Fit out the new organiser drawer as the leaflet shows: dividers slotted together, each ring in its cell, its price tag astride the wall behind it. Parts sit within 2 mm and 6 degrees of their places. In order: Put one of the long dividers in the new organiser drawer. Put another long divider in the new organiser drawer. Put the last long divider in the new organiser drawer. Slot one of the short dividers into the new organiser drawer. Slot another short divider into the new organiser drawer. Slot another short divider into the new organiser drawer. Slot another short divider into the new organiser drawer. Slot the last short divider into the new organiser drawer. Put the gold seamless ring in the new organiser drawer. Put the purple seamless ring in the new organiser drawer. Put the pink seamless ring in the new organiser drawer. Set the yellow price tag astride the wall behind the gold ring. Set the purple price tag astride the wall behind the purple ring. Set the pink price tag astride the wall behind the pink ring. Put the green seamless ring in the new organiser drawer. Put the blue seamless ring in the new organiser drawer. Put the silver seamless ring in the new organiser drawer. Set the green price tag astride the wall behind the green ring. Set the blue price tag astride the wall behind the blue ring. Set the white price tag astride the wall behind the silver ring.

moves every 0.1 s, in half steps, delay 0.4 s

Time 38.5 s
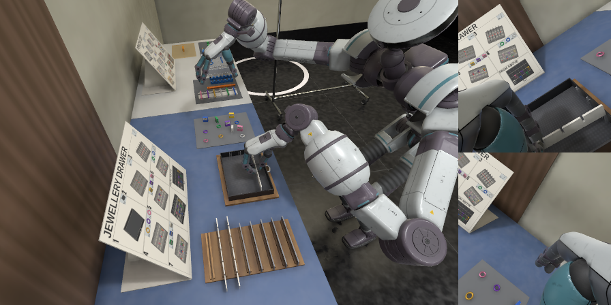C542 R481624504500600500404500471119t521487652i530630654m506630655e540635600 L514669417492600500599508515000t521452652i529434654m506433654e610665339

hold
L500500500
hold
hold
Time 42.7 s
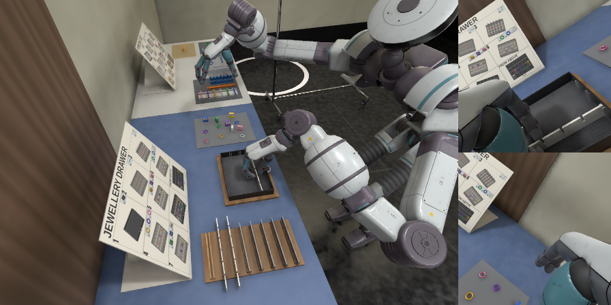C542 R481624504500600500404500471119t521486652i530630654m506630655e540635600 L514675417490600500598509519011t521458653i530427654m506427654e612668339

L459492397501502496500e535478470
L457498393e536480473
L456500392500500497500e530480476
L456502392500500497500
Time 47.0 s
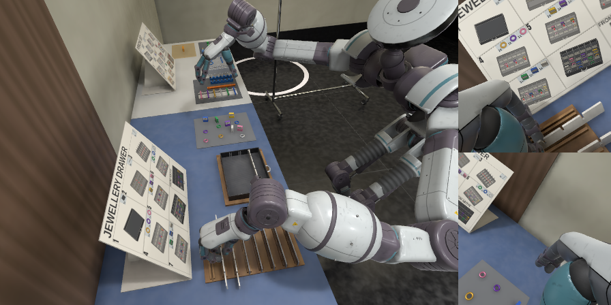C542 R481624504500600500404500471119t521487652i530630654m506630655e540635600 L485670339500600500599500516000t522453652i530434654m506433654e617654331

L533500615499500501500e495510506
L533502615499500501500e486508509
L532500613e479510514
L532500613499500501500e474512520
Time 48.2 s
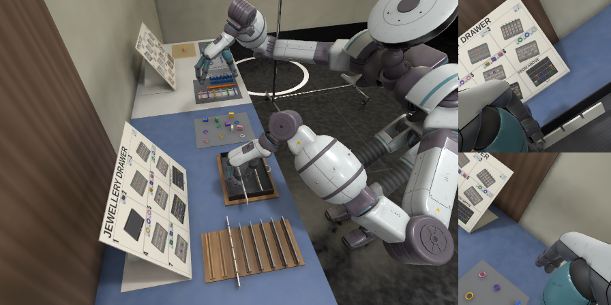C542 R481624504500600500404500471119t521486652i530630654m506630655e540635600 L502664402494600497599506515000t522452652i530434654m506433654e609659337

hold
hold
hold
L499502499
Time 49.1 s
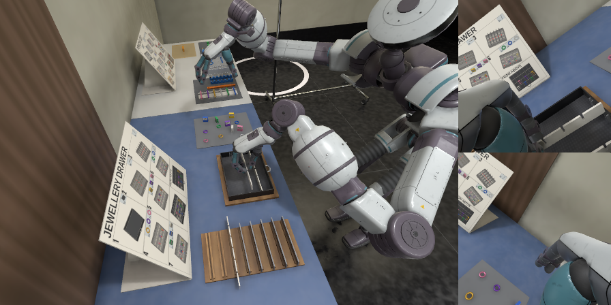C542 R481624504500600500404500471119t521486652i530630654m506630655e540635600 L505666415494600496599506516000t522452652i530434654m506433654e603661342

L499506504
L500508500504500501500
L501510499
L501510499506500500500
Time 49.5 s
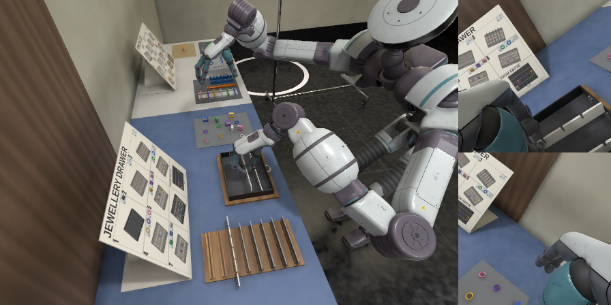C542 R481624504500600500404500471119t521486652i530630654m506630655e540635600 L505668415493600496599508515000t522452652i530434654m506433654e604663342

L500506500
hold
hold
L500500500t502489497
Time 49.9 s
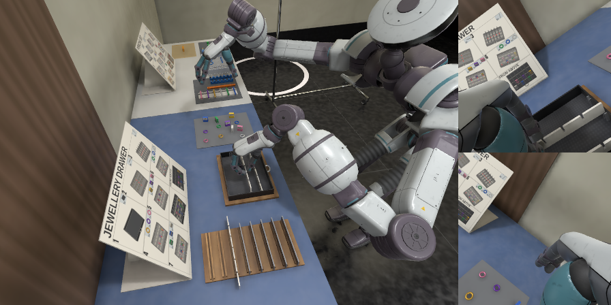C542 R481624504500600500404500471119t521487652i530630654m506630655e540635600 L505669416492600498599508515000t522452652i530434654m506433654e605664342

hold
L500506500
L500514500501500501500
L500520500
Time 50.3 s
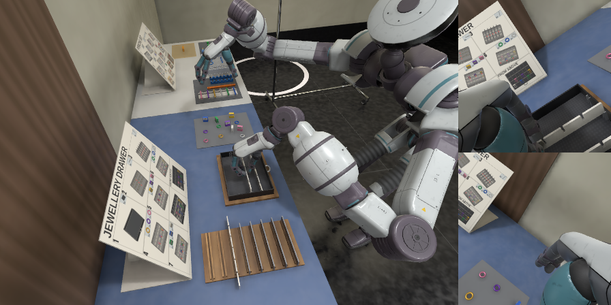C542 R481624504500600500404500471119t521486652i530630654m506630655e540635600 L505670416493600499599507515000t522452652i530434654m506433654e606665342

L500520500
L500516500
L500512500
hold
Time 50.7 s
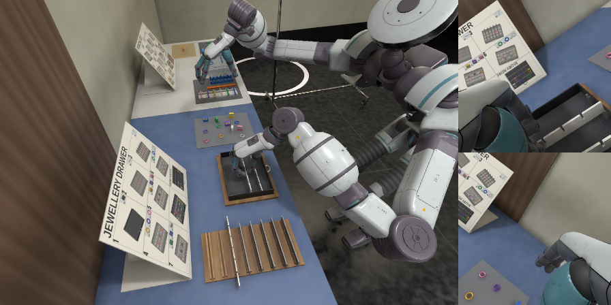C542 R481624504500600500404500471119t521487652i530630654m506630655e540635600 L505671416492600500599508515000t522452653i530434654m506433654e606665341

hold
Lt501492498i499506498m500503499
Lt500497499i500502499m500501499
Lt500501500i500499500m500499500
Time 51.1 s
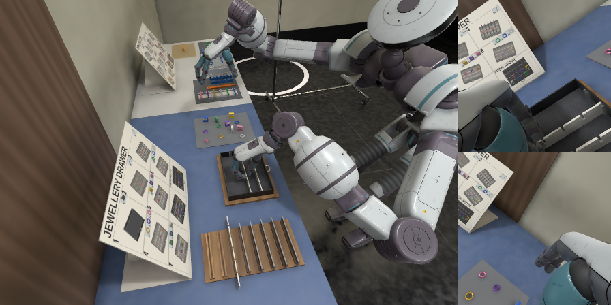C542 R481624504500600500404500471119t521487652i530630654m506630655e540635600 L505675416492600500599508515000t522452653i530434654m506433654e608667341

hold
Lt500501500i500499500m500499500
Lt500501500i500499500m500499500
Lt500503500i500497500m500497500
Lt500504500i500496500m500496500
Lt500503500i500496500m500496500
Lt500501500i500497500m500497500
L499496499
L498476496e494482497
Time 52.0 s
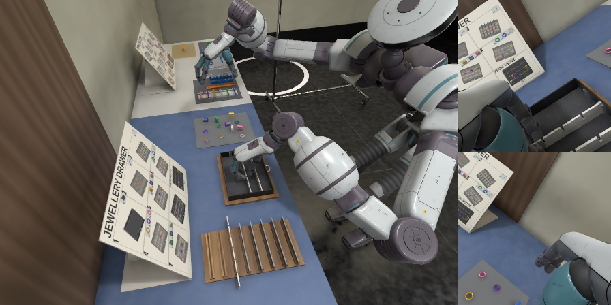C542 R481624504500600500404500471119t521486652i530630654m506630655e540635600 L505675416492600500599508515004t522455653i530431655m506431654e608667341

L496456483e493470493
L491456451e509468481
L485476416500500497500e530476470
L480488389501498496500e544480464
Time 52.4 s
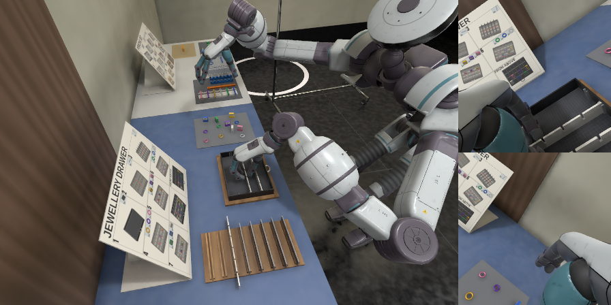C542 R481624504500600500404500471119t521486652i530630654m506630655e540635600 L505675416492600500599508515011t521458653i530427654m506427654e608667341

L479496381501498496500e545482465
L479500381500500497500
L479498381500500497500
L479498381500500497500
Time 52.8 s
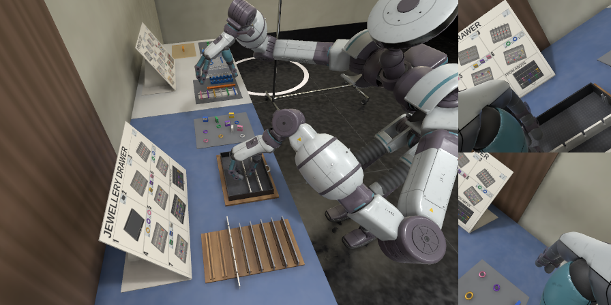C542 R481624504500600500404500471119t521486652i530630654m506630655e540635600 L503668407493600500599507515011t521458653i530427655m506426654e610662338

L478498379500498497500
L478500379500500497500e525480482
L478500382500500497500
L481500388
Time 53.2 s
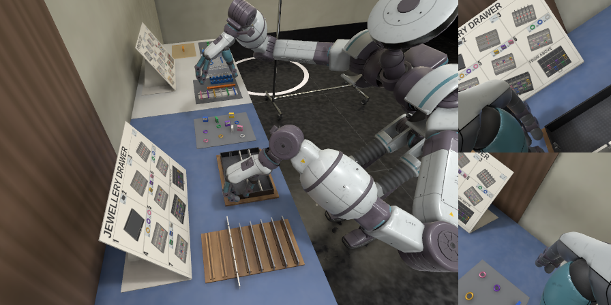C542 R481624504500600500404500471119t521486652i530630654m506630655e540635600 L499667383496600500599504515011t521458653i530427655m506426654e618659332

L483502397499498499500
L488500418
L491500445499500499500
L495500473
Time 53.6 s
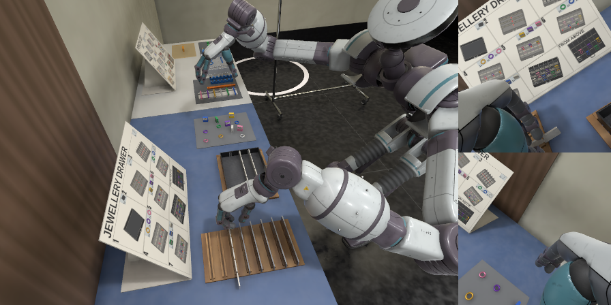C542 R481624504500600500404500471119t521486652i530630654m506630655e540635600 L495667359499600501599501515011t521458653i530427655m506426654e623655328

L497498492
hold
hold
hold
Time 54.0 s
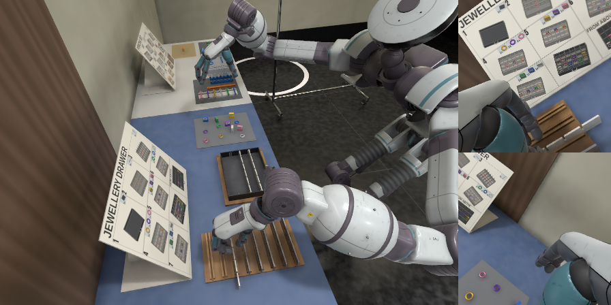C542 R481624504500600500404500471119t521487652i530630654m506630655e540635600 L493667341500600501599500516011t521458653i530427655m506426654e624654327

L500514500
L501526501
L501534501
L500532500
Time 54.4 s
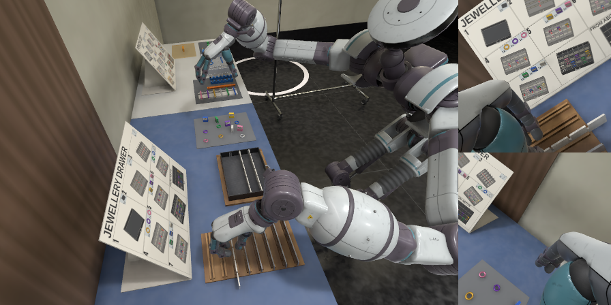C542 R481624504500600500404500471119t521487652i530630654m506630655e540635600 L493667340500600500599500516011t521458653i530427655m506426654e624653328

L500526500e508504497
L500518500
L501508499
hold
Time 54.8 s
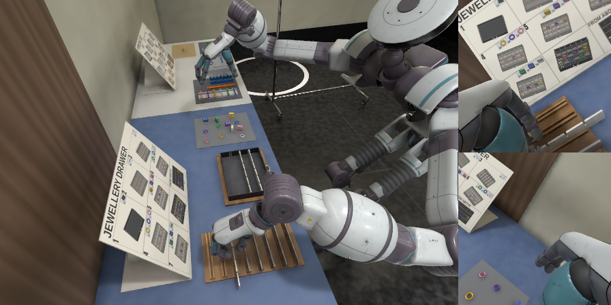C542 R481624504500600500404500471119t521486652i530630654m506630655e540635600 L493671341500600500599500516011t521458653i530427655m506426654e625655328

hold
L500500500
hold
Lt500497500i500503500m500503500
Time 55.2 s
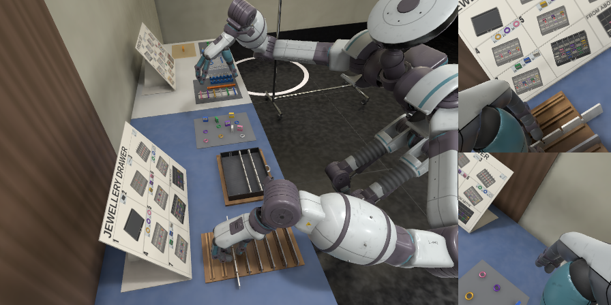C542 R481624504500600500404500471119t521487652i530630654m506630655e540635600 L493675341500600500599500516011t521458653i530427655m506426654e626656327

Lt500495500i500505500m500505500
Li500505500
Lt500496500i500505500m500505500
Lt500496500i500505500m500505500
Lt500498499i500502499m500500499
Lt501493498i500504498m500501499
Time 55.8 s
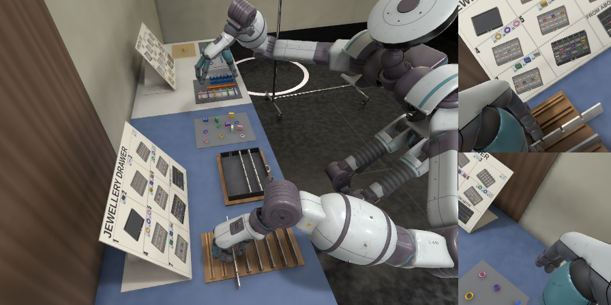C542 R481624504500600500404500471119t521487652i530630654m506630655e540635600 L493675340500600500599500516006t521455653i530429655m506429654e626656327

Lt501488496i499506497m500502498
L500490500t501488496i499507497m500503498
L500468503t501488496i499509497m500505498
L500450511
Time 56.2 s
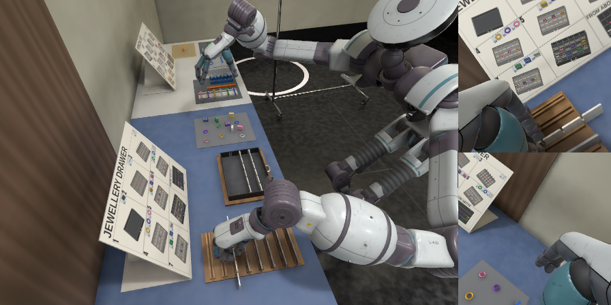C542 R481624504500600500404500471119t521486652i530630654m506630655e540635600 L493675340500600500599500516000t521453654i530433655m506433655e626656327

L503446530i500509497
L502460557499500501500
L504476585
L504492602499500501500
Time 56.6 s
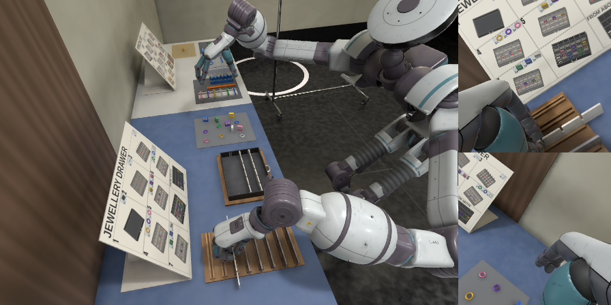C542 R481624504500600500404500471119t521486652i530630654m506630655e540635600 L493673341500600500599500516000t521451653i529433654m506432654e626655327

L505498610499500501500e475506515
L505498613497500503500e471506517
L505498616e464508521
L506502614499500501500e460512526
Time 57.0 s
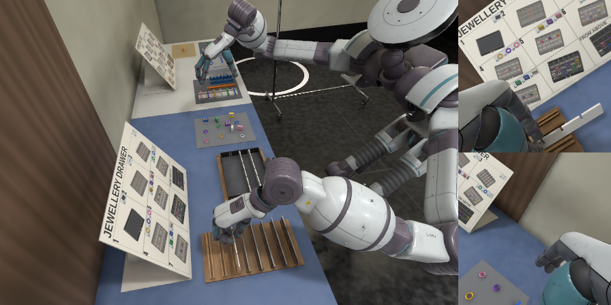C542 R481624504500600500404500471119t521487652i530630654m506630655e540635600 L493664351499600499599501516000t521451653i530433655m506433654e622654328

L505500613500500503500e456510530
L506502612e453510533
L506502614499502501500
L506500609
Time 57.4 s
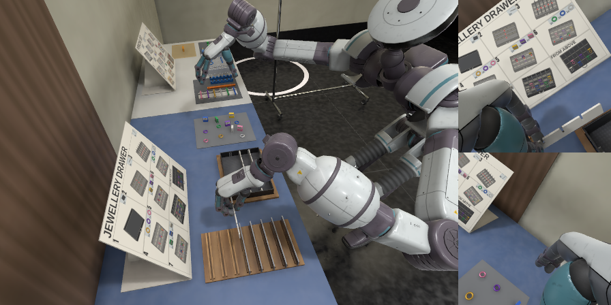C542 R481624504500600500404500471119t521486652i530630654m506630655e540635600 L494664373497600498599503516000t521451653i530433655m506433654e616655332

L506500600499500501500
L503504579499500501500
L502510554
L503510530
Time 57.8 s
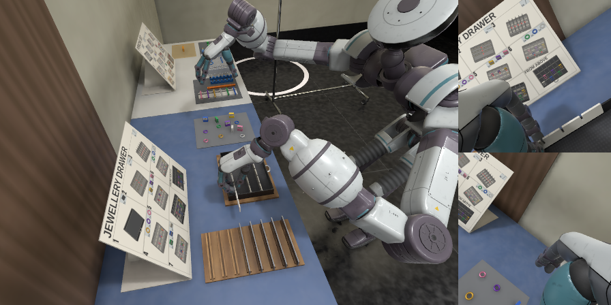C542 R481624504500600500404500471119t521486652i530630654m506630655e540635600 L495664396495600497599505516000t521451653i530433655m506433654e607658338

L500506511501500501500
hold
hold
hold
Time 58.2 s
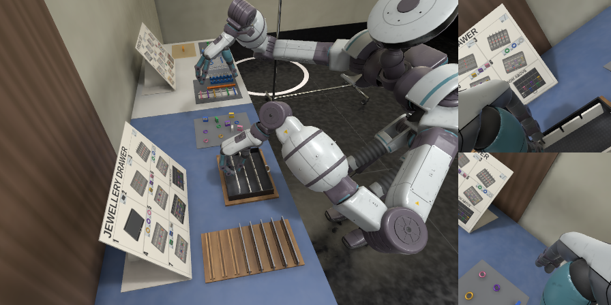C542 R481624504500600500404500471119t521486652i530630654m506630655e540635600 L495665412494600496599506516000t521451653i530433655m506433654e599660345

L501504501500500497500
L501508501500502497500e503496497
L501512501
L500512500501500499500
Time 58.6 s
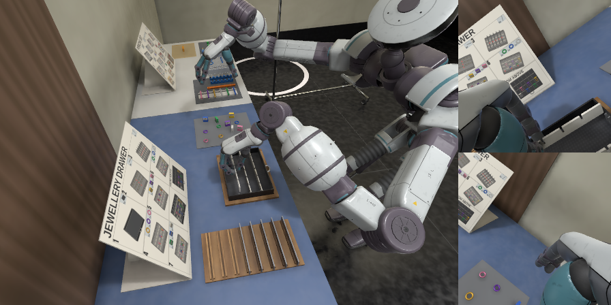C542 R481624504500600500404500471119t521486652i530630654m506630655e540635600 L495666414494600496599507516000t521451653i530433655m506433654e599661345

L500510503
L499506504
L499506504501500501500
L501508501504500501500
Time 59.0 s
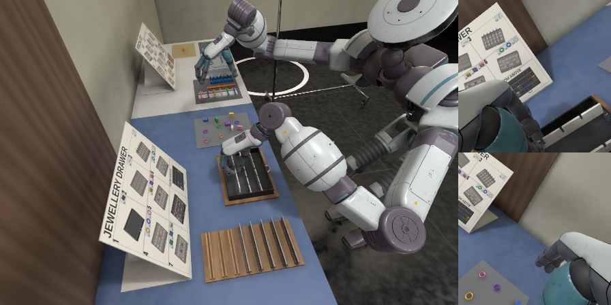C542 R481624504500600500404500471119t521486652i530630654m506630655e540635600 L496667414495600496599506515000t521451653i530433655m506433654e599660345

L501510499504500501500
L500512497504500501500
hold
hold
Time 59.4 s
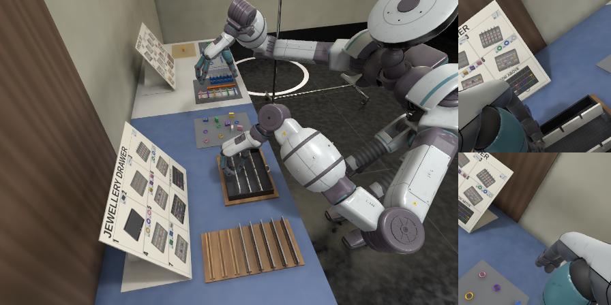C542 R481624504500600500404500471119t521487652i530630654m506630655e540635600 L495669415495600498599505515000t521451653i530433655m506433654e599662345

hold
hold
L501508499
L501518499
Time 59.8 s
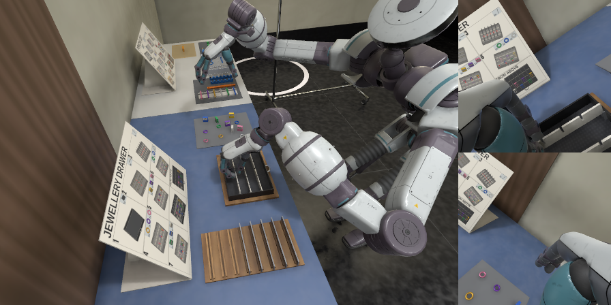C542 R481624504500600500404500471119t521487652i530630654m506630655e540635600 L495671415494600500599505515000t521451653i530433655m506433654e601663345

L501522499
L500518500
L500510500
L500506500
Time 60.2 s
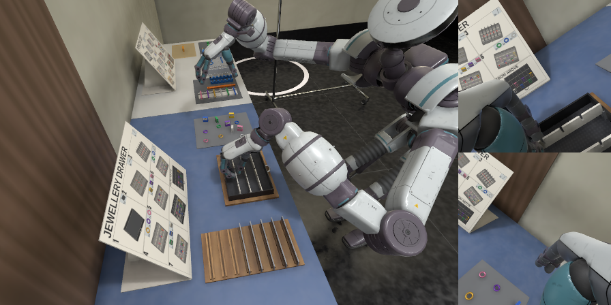C542 R481624504500600500404500471119t521487652i530630654m506630655e540635600 L496671415494600500599506516000t521451653i530433655m506433654e601664345

hold
hold
Lt500494498i500504498m500502499
Lt500501500i500501500m500501500
